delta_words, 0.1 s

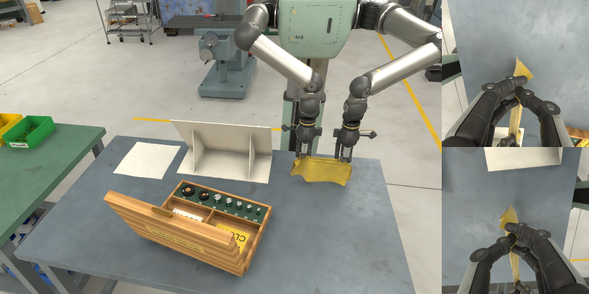R 287 786 954, 0 100 0, 24 0 97, 0, tips 0 -6 143, 23 -8 142, 0 9 148, -23 -2 144. L 435 786 917, 0 100 0, -25 0 -97, 0, tips 0 7 144, 23 10 141, 0 -9 148, -23 2 144. Base. Camera 919, -4 61 79, 100 7 0

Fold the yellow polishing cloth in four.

R left 2 up 2 near 14 tipaway 0t500516491m500484493r500495497 L right 3 up 2 near 16 tipaway 0t500482489i500500500m500516493r500505497 B500500500
